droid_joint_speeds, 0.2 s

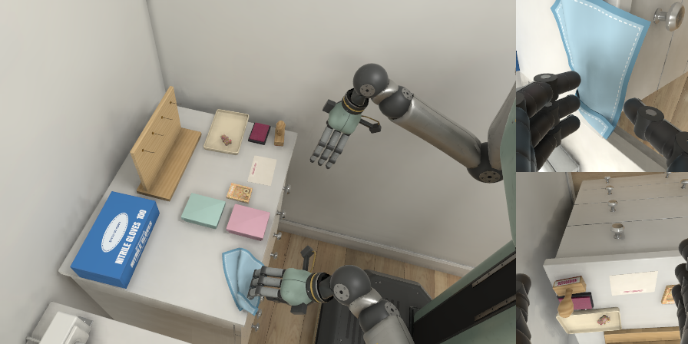R joints -12 -1 4 131 2 -104 -96, 419 -259 927, 25 0 -97, 0 100 0, 126, tips 0 -75 145, 23 74 147, 0 74 147, -23 74 147. L joints 16 43 -75 112 37 -59 46, 484 163 834, 70 1 -71, -71 -1 -70, 39, tips 0 29 145, 23 -27 147, 0 -27 146, -23 -27 147. Torso joints 839. Camera 453 456 1714, 12 -57 -81, -97 -26 4

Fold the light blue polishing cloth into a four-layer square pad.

[0.00, 0.00, 0.01, 0.00, 0.00, 0.00, -0.01, 0.00, 0.000, 0.000, 0.000, 0.000, 0.000, 0.000, 0.000, 0.000, 0.000, 0.000, 0.000, 0.000, 0.01, -0.02, -0.03, -0.01, 0.08, 0.01, -0.06, 0.65, 0.000, 0.000, 0.000, 0.000, 0.000, 0.000, 0.000, 0.000, 0.000, 0.000, -0.006, 0.000, 0.000]
